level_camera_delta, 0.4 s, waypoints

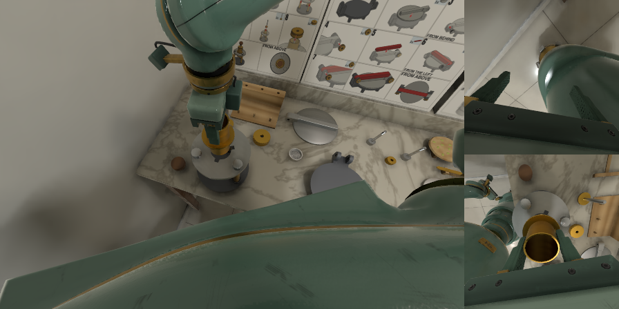R -30 304 212, 0 100 0, 17 0 99, 51. L -240 882 -73, 0 100 0, 97 0 26, 110. Base. Head -15 64. Camera 1351, 0 90 44, 100 0 0

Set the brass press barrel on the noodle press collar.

R502508498500500500492 B500500500 E500500
